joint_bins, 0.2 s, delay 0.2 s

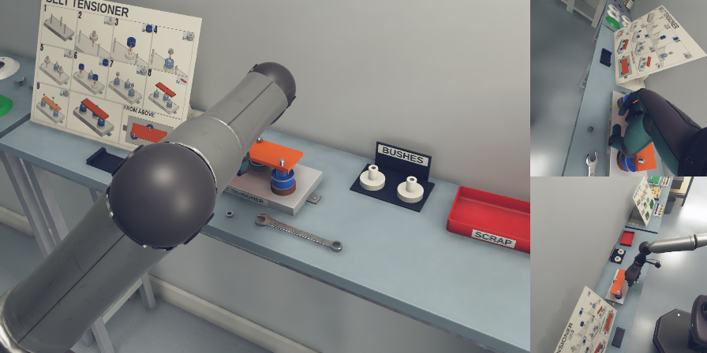R joints 56 44 66 87 -6 58 -69, 548 -6 979, -1 -1 -100, 34 94 -1, 9, tips 18 30 106, 18 64 108, 6 43 74, -10 41 65, -21 39 60. Torso joints 606. Base. Camera -100 -523 1641, 64 43 -64, 52 -85 -6

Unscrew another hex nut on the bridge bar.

83 102 77 138 116 98 213 24 128 128 128 128 128 128 128 128 128 128 128 128 128 128 128 128 128 128 128
